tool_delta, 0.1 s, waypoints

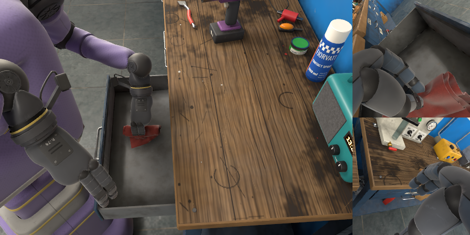R -155 476 219, 0 100 0, 75 0 -66, 83, tips 17 -11 104, 26 92 107, 7 92 107. L -118 776 516, 1 100 -3, -6 3 100, 0, tips 15 -29 105, 26 -43 107, 7 -43 107. Camera 1585, 0 81 59, 100 1 0

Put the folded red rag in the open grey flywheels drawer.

R500500500500500500500 L500499485500500500500t506464480i500523484m500514492
